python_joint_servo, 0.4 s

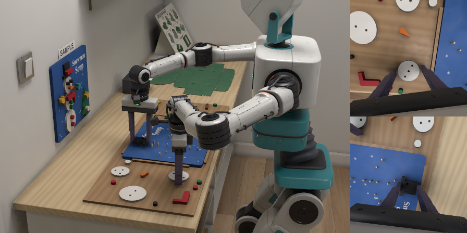R joints 85 -3 -90 50 86 -87 -35, 554 20 845, 0 0 -100, 100 -4 0, 52. L joints 81 56 -94 122 80 -83 77, 373 220 822, 0 0 -100, 17 -99 0, 83. Torso joints 325. Base. Camera 132 1714 1701, 15 -90 -40, -98 -17 1
right.servo_j([1.481, -0.046, -1.576, 0.875, 1.503, -1.513, -0.605])
right.gripper.move(0.052)
left.servo_j([1.421, 0.976, -1.643, 2.132, 1.394, -1.448, 1.341])
left.gripper.move(0.083)
torso.move(0.325)
base.move(0.000, 0.000, 0.000)

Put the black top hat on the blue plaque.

right.servo_j([1.465, -0.049, -1.581, 0.868, 1.493, -1.499, -0.609])
right.gripper.move(0.042)
